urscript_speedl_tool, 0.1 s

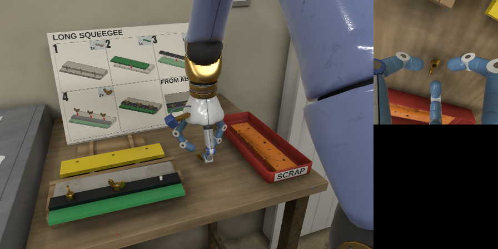R 30 364 549, 0 100 0, -19 0 98, 39, tips 0 -28 133, 24 14 132, -23 14 133. Base. Camera 381, -1 46 89, 100 2 0

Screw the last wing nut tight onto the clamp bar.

speedl(in_tool([0.001, 0.001, 0.046, 0.00, 0.00, 0.00]), a=5)
rq_move(199)
set_thumb([0.000, 0.050, 0.000])
set_index([-0.035, -0.020, 0.000])
set_middle([0.035, -0.020, 0.000])
set_base([0.000, 0.000, 0.00])
